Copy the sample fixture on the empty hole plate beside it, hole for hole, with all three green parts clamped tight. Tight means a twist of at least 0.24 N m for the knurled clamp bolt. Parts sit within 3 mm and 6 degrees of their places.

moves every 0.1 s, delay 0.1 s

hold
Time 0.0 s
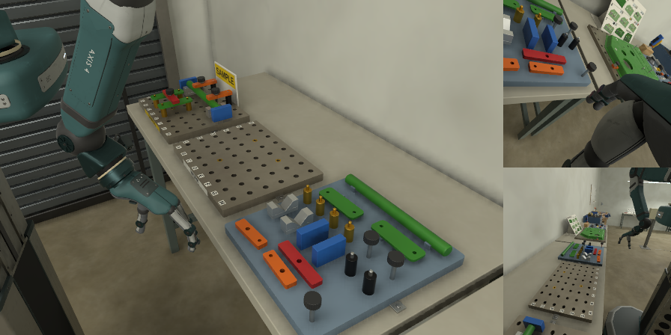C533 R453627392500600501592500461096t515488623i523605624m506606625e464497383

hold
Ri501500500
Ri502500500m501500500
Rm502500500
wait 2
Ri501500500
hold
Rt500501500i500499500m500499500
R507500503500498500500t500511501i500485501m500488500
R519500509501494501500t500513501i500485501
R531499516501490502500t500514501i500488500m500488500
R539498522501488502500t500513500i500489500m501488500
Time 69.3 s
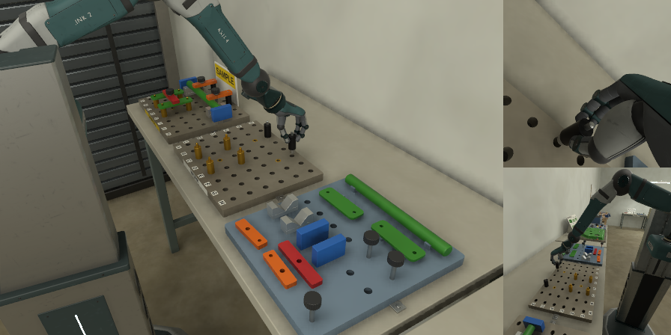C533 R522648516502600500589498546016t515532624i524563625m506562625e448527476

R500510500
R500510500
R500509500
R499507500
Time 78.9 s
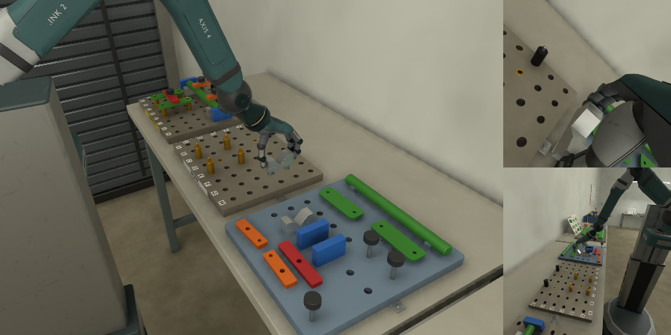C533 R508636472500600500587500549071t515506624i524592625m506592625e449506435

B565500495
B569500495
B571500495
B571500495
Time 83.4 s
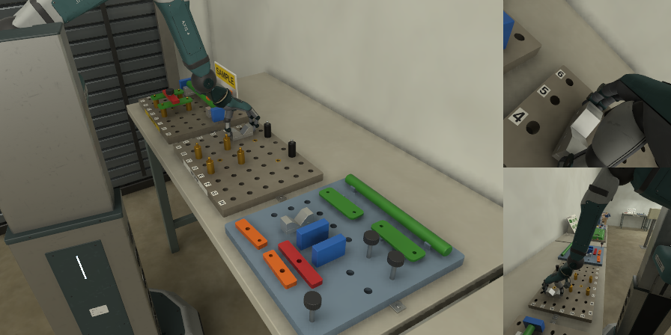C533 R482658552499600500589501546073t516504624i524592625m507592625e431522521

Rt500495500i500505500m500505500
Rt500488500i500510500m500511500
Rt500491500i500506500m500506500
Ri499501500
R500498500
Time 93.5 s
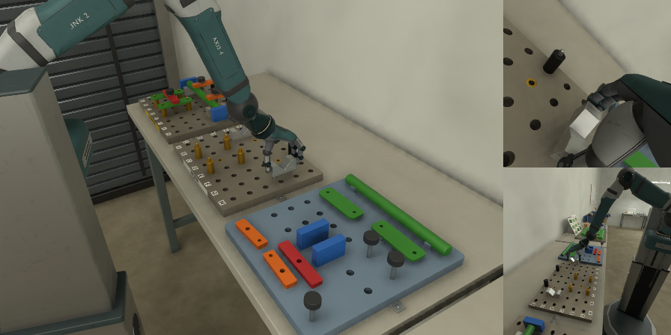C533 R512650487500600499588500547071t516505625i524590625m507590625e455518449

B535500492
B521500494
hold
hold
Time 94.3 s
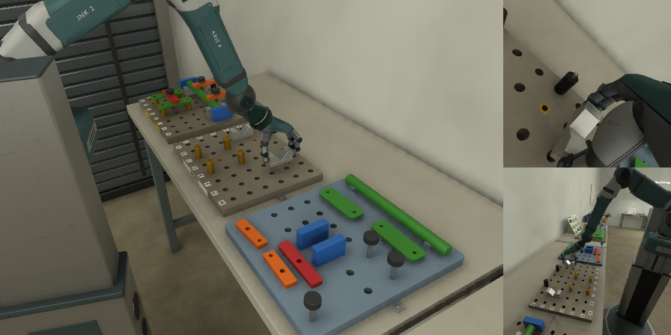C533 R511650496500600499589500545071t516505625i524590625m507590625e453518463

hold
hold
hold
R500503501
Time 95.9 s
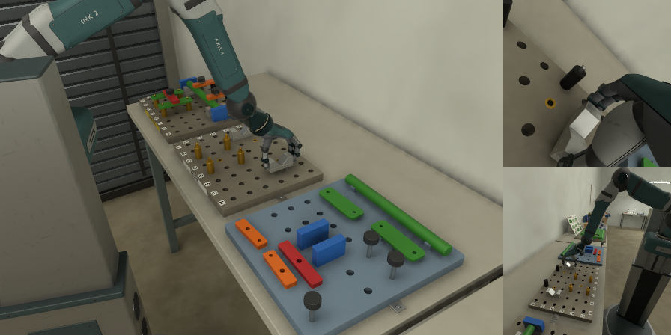C533 R511655496500600498589501546071t516505625i524590625m507590625e454522464

R499508500
R500505500
hold
hold
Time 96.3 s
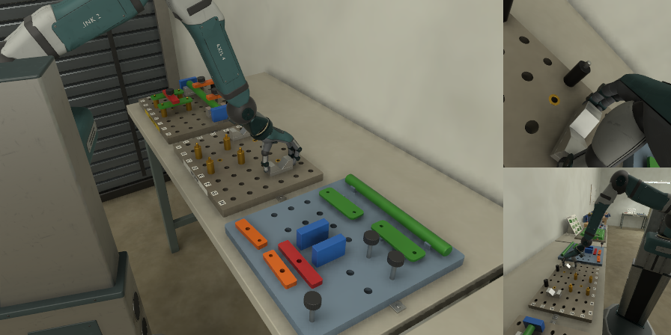C533 R511658496500600498589501546071t516505625i524590625m507590625e455524464

R499501500t500510500i500495500m500494500
R499500500t499500500i500499500m500499500
Rt500498500i500502500m500502500
Rt500496500i500504500m500504500
Rt500490500i500510500m500510500
R500500500m500510500
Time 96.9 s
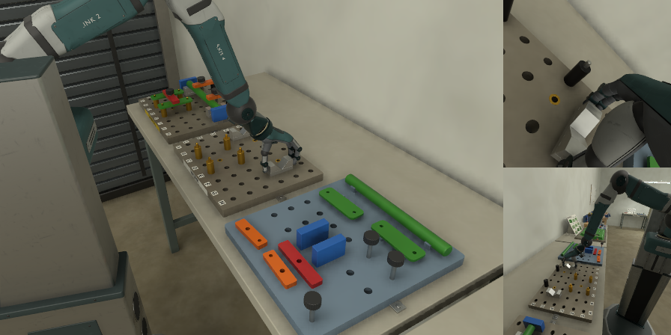C533 R511658496500600498589501546078t516501625i524594625m507594625e455524464

Ri500504500m500505500
hold
R500493500m500499500
R500480500
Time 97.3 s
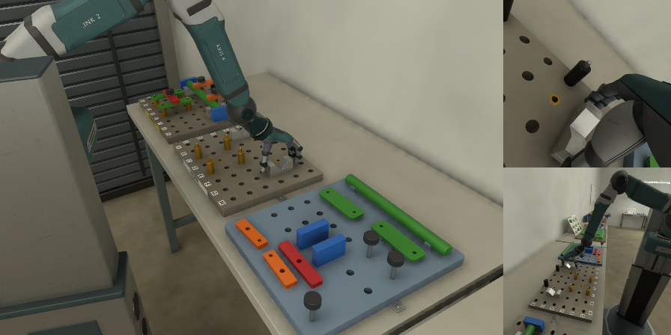C533 R511658496500600498589501546093t515493624i524601625m507601625e455524464

R501473497500501500500
R502474491500502500500
R505479484501504500500
R508484477501507500500
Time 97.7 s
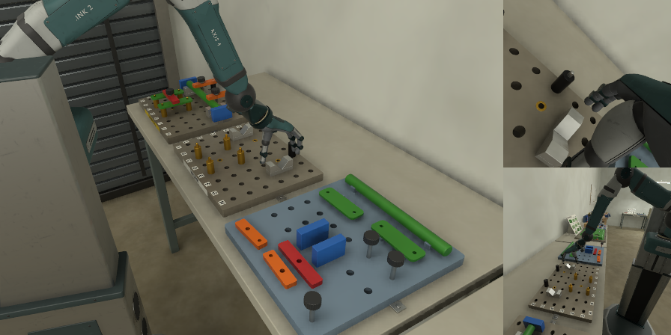C533 R512648494500600499590500544093t516493624i524601625m507601625e452517462

R508490478501506500500
R504495488
R501499496
hold
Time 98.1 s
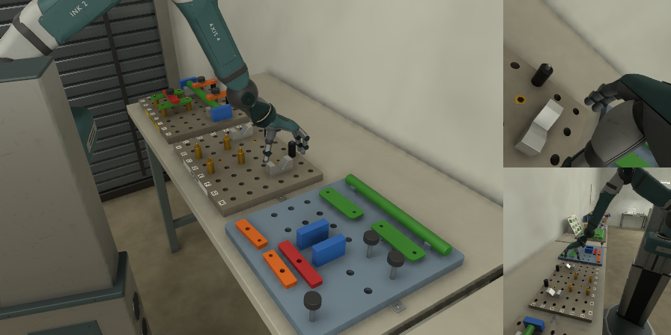C533 R514644487500600500592500539093t516493624i524601625m507601625e452513457

hold
hold
hold
B494500501
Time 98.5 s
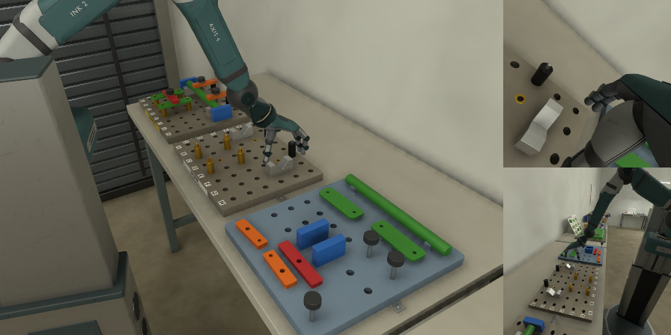C533 R514644487500600500592500539093t516493624i524601625m507601625e452513457

B484500502
B472500505
B461500507
B451500509
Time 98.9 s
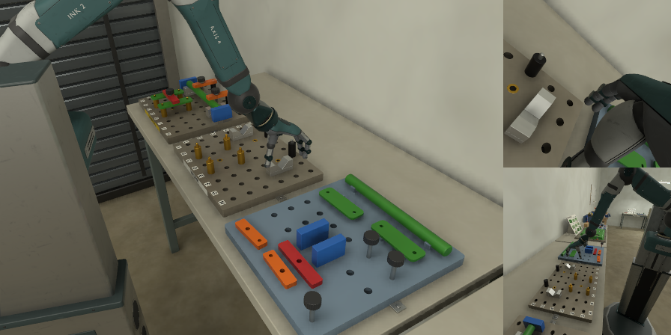C533 R515644480500600500592500539093t516493624i524601625m507601625e453513451

B444499509
B438499511
B433499510
B431499509
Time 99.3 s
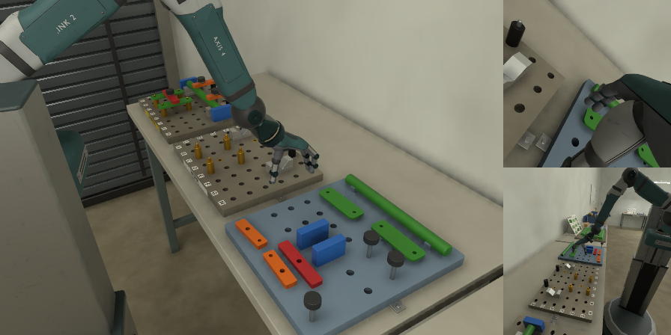C533 R518644460500600500591500542093t516493624i524601625m507601625e456513431

B432499509
R500500501 B435499509
B440500508
B447500507
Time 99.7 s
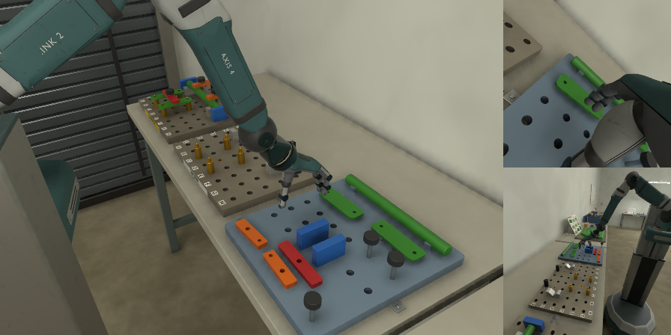C533 R522644436500600500590500544093t516493624i524601625m507601625e461513405

B455500506
B465500506
B476500504
B488500502
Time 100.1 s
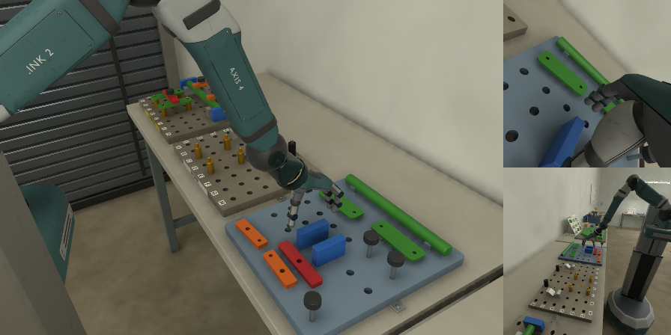C533 R525644421500600500589500546093t516493624i524601625m507601625e465513387

hold
hold
hold
hold
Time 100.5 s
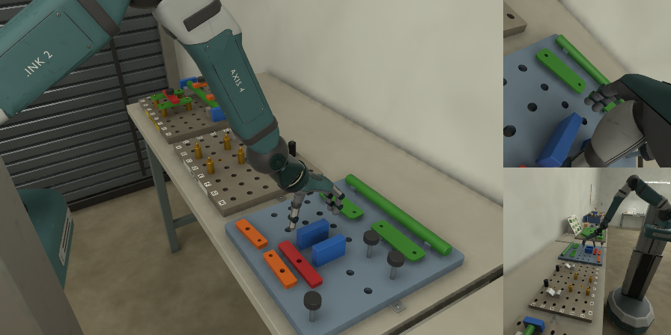C533 R525644420500600500589500546093t516493624i524601625m507601625e466513385

hold
hold
R499511502
R499521503
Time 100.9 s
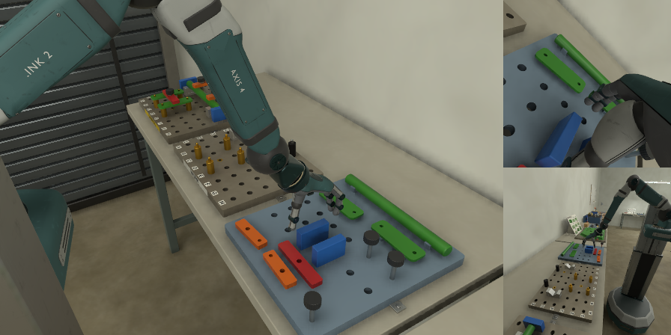C533 R526644420500600500589500546093t516493624i524601625m507601625e466513385

R499524503
R500519502
R500511500500500500500
hold
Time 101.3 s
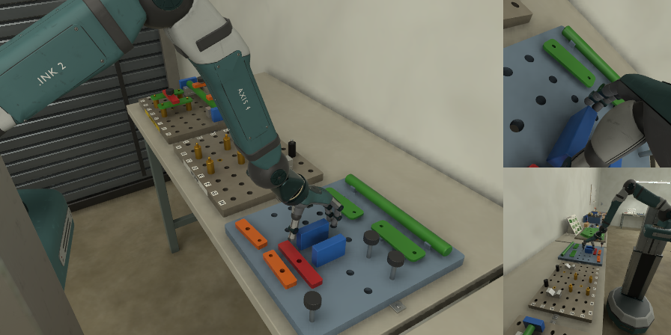C533 R526653421500600500589500546093t516493624i524601625m507601625e469520387

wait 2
Rt500505500i500494500m500495500
hold
Ri500495500m500495500
Rt499504500i500495500m500495500
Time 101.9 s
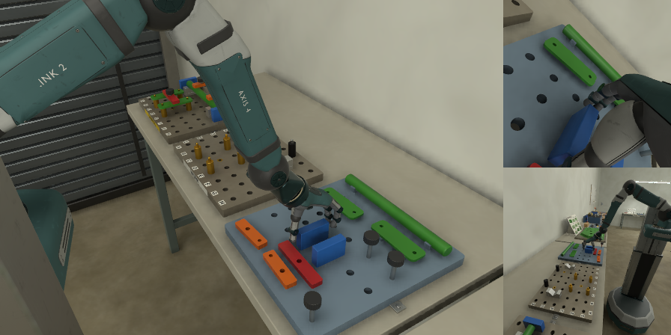C533 R525653421500600500589500546084t516497625i524595625m507597625e469521387

Rt499504500i500495500m500495500
Rt500504500i500495500m500495500
Rt500504500i500501500m500495500
Rt500504500i500501500m499500500
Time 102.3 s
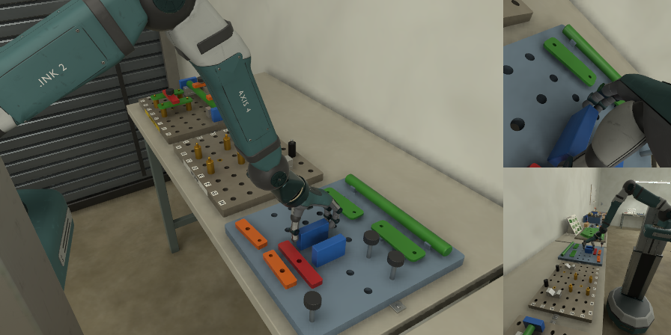C533 R526653421500600500589500546074t515502625i524591625m507591625e469521387

Rt500502500i500497500m500499500
Rt500509501i500493501m500494500
Rt501516500i499489500m500489499
Rt501519499i499489500m500489499
R499499500t501520499i499489500m500489499
R499497500
R499494500
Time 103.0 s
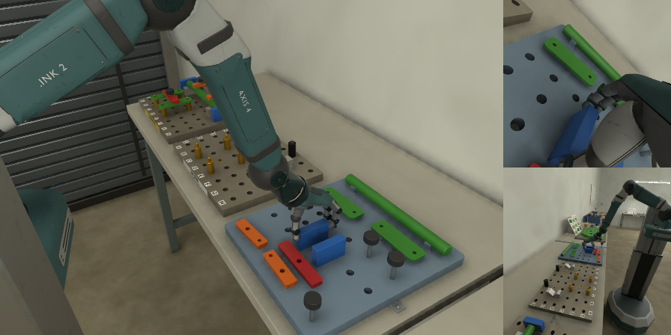C533 R526653421500600500589500546071t515504625i524590625m507590625e469521387

R499491500
R500490499
R500490499
R500487500
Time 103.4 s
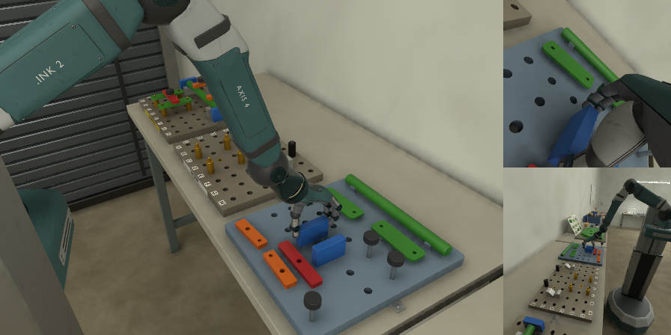C533 R525651421500600500589500546071t515504625i524590625m507590625e468518387

R499482500
R500475498
R501470494500501500500
R503469487500503500500
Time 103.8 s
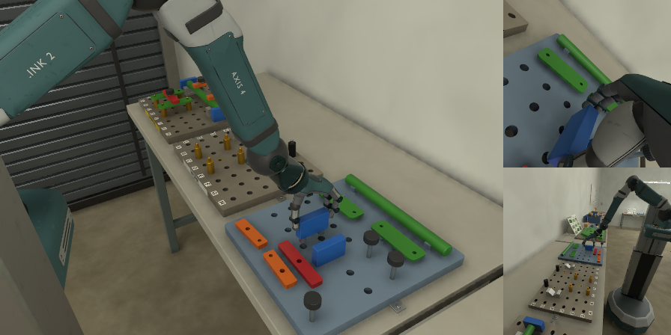C533 R525644420500600500589500546071t515504625i524590625m507590625e466513385

R505474479500504500500
R506482474500505500500
R506489471500506501500
R505494476500505501500
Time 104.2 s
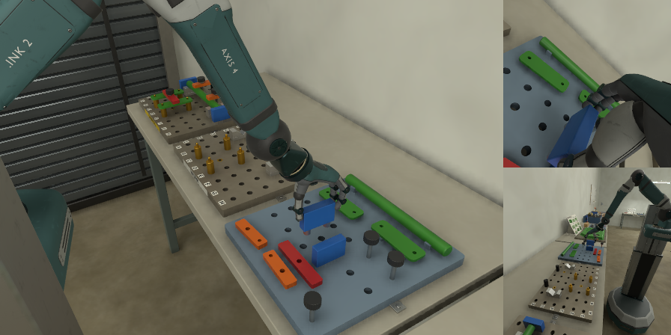C533 R527633413500600500591500541071t515504625i524590625m507590625e462505379

R503497487
hold
R501499499
R500500499500500500500
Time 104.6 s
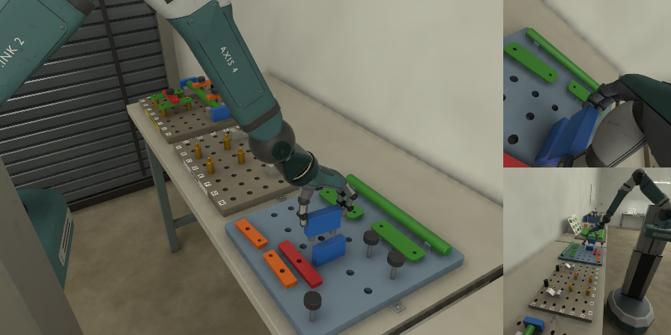C533 R528632407500600500593500537071t515504625i524590625m507590625e462503376

hold
hold
B504500501
B510500501
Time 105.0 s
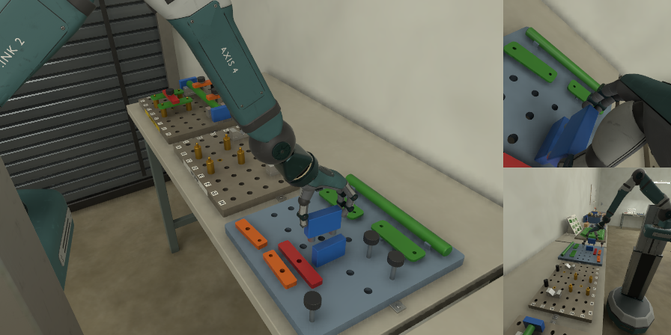C533 R529632406500600500593500537071t515504625i524590625m507590625e462503376

B518500501
B525500502
B533500502
B539500503
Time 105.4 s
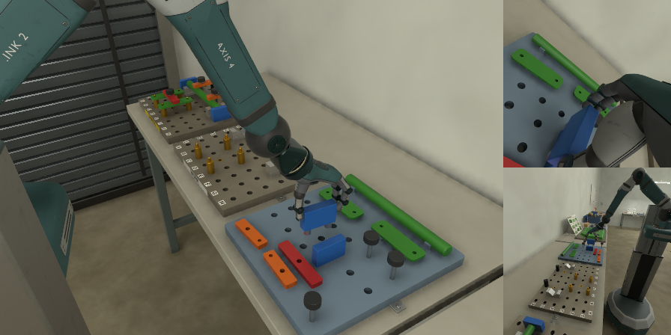C533 R526632415500600500593500537071t515504625i524590625m507590625e459503386

B546500503
B552500504
B557500505
B561500506
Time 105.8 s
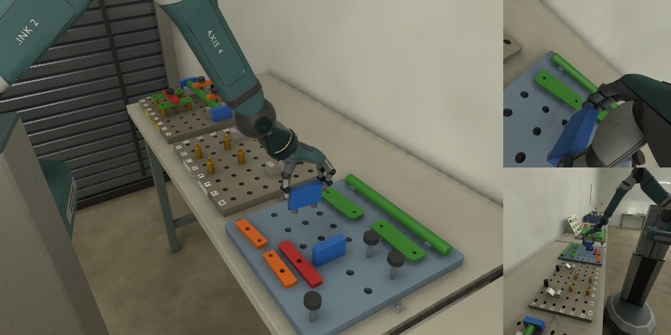C533 R520632435500600500592500538071t515504625i524590625m507590625e453503407

B566500506
B570500505
B572500506
B573501507
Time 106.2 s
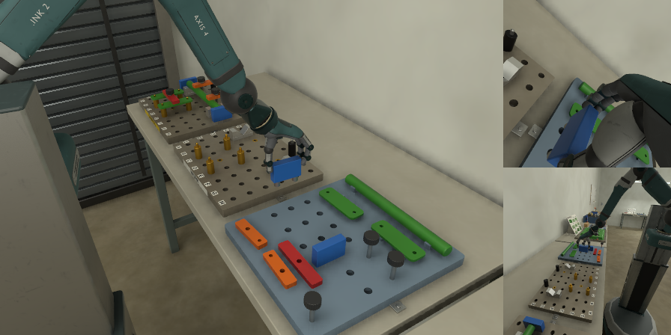C533 R512632460500600500592500539071t515504625i524590625m507590625e447503428

B574501507
B575500505
B574500504
R500499500 B574500506
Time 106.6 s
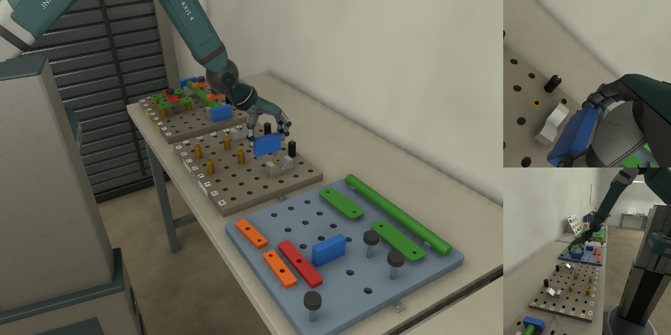C533 R502632492500600500591500541071t515504625i524590625m507590625e437503458

B571501506
B568501506
Rt500519499 B565500505
B560500503
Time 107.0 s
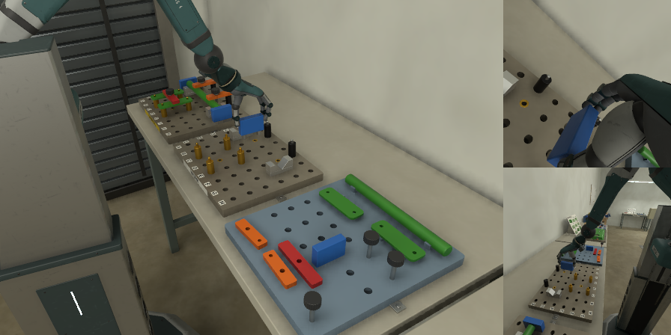C533 R491632523500600500590500543071t515504625i524590625m507590625e427503488

B555500504
B549500505
B544500504
B537500503
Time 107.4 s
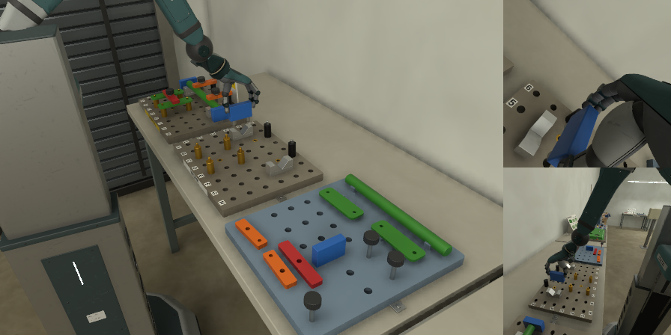C533 R483632546500600500590500544071t515504625i524589625m507590625e418503511

B531500503
B523500502
B516500501
B508500500
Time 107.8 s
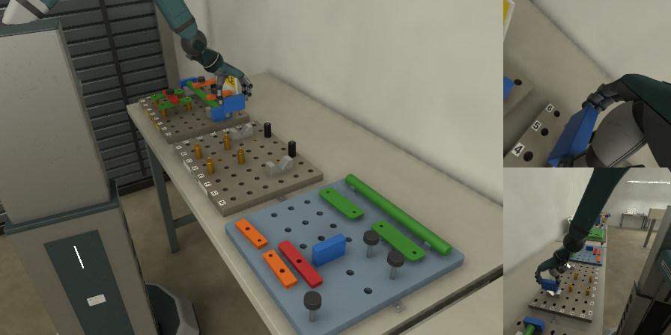C533 R477632560500600500590500545071t515504625i524589625m507590625e414503524

hold
hold
hold
hold
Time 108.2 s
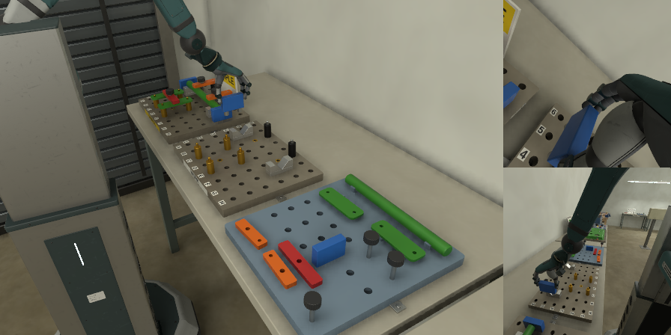C533 R477632562500600500590500545071t515504625i524589625m507590625e413503526

R500501501
R500510501
R500520502
R499528503
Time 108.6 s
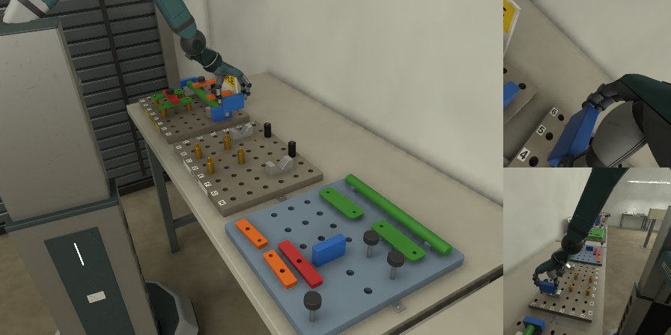C533 R477633562500600500590500545071t515504625i524589625m507590625e414504526

R500529503500499499500
R500523501
R499516500
R499508500
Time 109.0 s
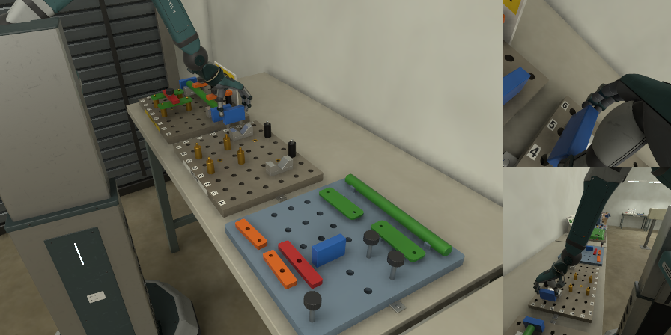C533 R477645563500600500589500545071t515504625i524589625m507590625e419513529

hold
hold
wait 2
R501500500
R501504500
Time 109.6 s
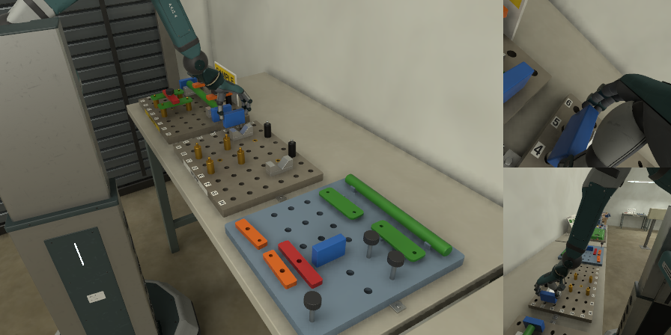C533 R477647563500600500589500545071t515504625i524589625m507590625e420514530

R500507500
R499509500
R500508500
R500508500
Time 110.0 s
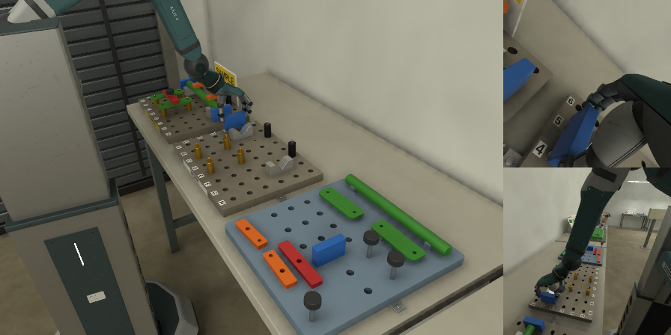C533 R477650563500600500589500545071t515504625i524589625m507590625e421517531

R500508499
R500505500
R500501500
hold
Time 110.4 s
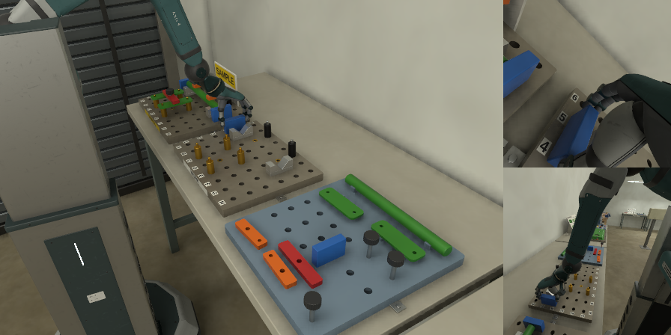C533 R477653563500600500589500545071t515504624i524589625m507589625e422519531

hold
Rt500510500i500495500m500495499
Rt500501500i500500501m500499500
Rt500498500i500502500m500502500
Rt500496500i500504500m500504500
Rt500491500i500510499m500511500
Ri500509500m500509500
